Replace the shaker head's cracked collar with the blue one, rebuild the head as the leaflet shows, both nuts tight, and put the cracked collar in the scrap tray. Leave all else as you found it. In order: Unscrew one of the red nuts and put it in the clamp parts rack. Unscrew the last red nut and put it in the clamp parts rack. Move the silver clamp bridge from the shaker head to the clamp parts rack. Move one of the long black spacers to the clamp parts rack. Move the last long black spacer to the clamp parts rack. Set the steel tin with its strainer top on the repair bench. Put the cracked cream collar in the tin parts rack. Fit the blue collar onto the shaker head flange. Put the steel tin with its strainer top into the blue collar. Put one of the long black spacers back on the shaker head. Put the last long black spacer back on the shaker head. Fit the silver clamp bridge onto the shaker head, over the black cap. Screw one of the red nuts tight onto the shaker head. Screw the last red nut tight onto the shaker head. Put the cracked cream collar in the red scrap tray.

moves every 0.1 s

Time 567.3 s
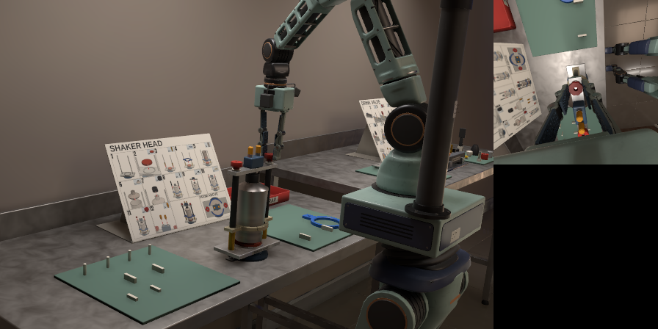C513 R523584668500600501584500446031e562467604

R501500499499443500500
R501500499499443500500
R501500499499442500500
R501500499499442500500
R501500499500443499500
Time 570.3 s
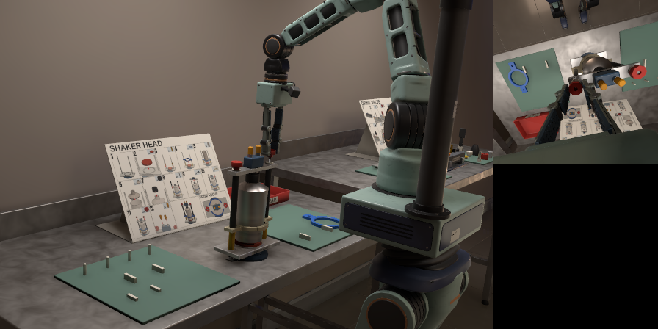C513 R523579668500600500439500421031e589469626

R496469494500506500500e509495494
R490466487499513500500e503493487
R479475476500525500500e491492483
R469489464500536499500
R464497459500542499500
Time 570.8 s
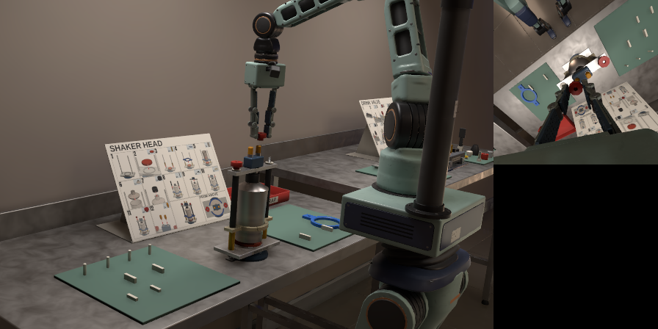C513 R513568655501600500411501455031e587466619

R464500458500542500500
R465500458500543501500
R466501459499543501500
R466506460500544501500
R466512460500546500500
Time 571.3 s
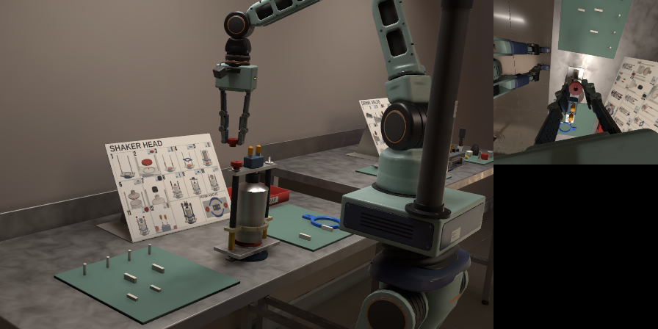C513 R495569632501600501406500535031e575465612

R468519461500546500500
R471527465500546501500
R475535469500545501500
R479540473500542501500
R482544476500540501500
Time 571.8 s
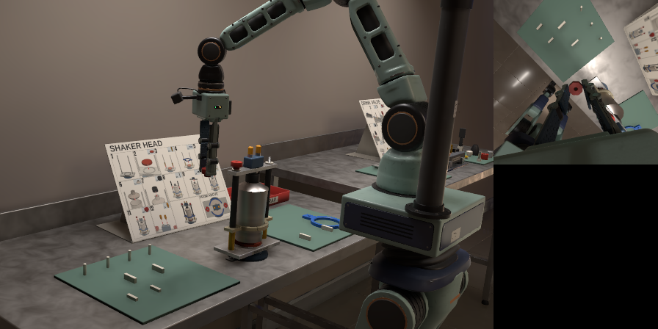C513 R481587614501600500463500593031e558471610

R484546479500538501500
R485548480500538501500
R485548480501538501500
R485547480501537501500
R485548480500537501500
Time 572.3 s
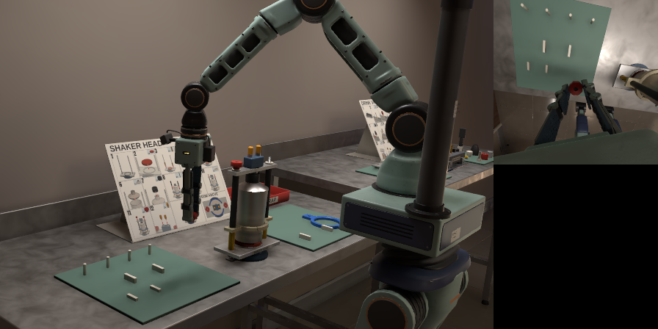C513 R473614603501600500532500595031e539482605

R487548482500533501500
R490550485500527500500
R493550491500517501500
R497551496500509501500
R500542499
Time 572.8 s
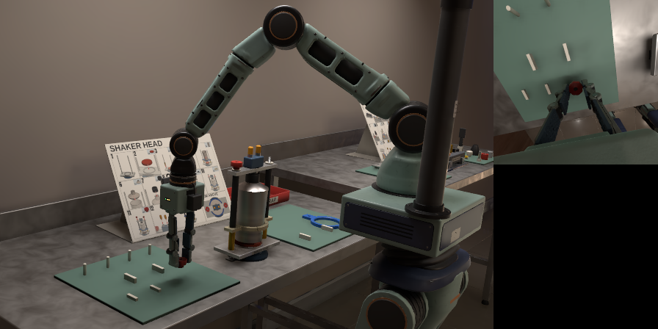C513 R470639597501600500563500577031e523499598

R500529500
R500517500
R500510500
hold
hold
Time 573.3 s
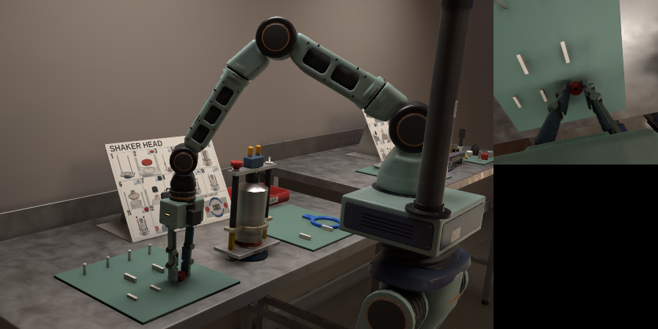C513 R469648597500600500563500577031e519505598

R500501500500501500515
hold
hold
hold
R501499500
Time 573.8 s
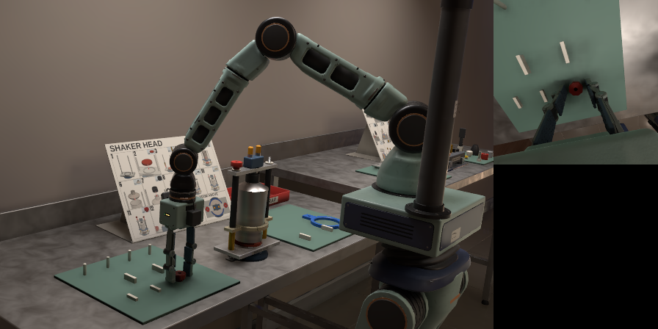C513 R469648597500600500564500577046e519505598

R500491500
R500480500
R500465501500501500500
R501453502500505500500
R503448504500513500500
